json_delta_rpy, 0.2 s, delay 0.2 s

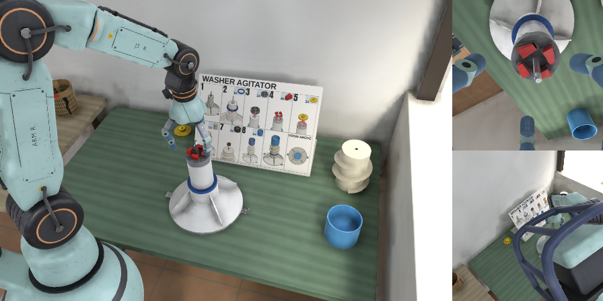R 330 -180 285, -1 -1 -100, 49 -87 1, 93, tips 0 -54 147, 47 27 147, -47 27 146. Base. Camera -355 -545 976, 67 27 -69, 31 -95 -7

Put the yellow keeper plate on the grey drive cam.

{"arm": {"position": {"x": 0.5, "y": 0.0, "z": 1.1}, "grip": 0.66}}
